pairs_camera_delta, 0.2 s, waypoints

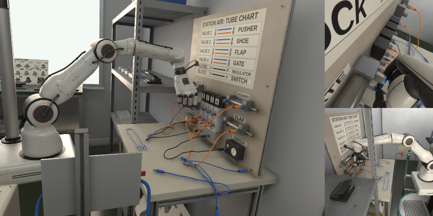R 155 -2 1269, 7 82 57, 29 53 -80, 0, tips 21 53 155, 26 78 158, 9 64 89, -14 62 79, -31 60 72. Base. Camera 1311, 8 -97 -24

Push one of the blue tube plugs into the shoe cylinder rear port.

position x=+0 y=+1 z=+1 rotation rx=-0.2 ry=+0.0 rz=-0.3 thumb thumb_x=+0 thumb_y=-1 thumb_z=+0 index index_x=+0 index_y=+1 index_z=+0 middle middle_x=+0 middle_y=+0 middle_z=+0 ring ring_x=+0 ring_y=+0 ring_z=-1 little little_x=+1 little_y=-1 little_z=+1 | base forward=+0 left=+0 turn_left=+0.0
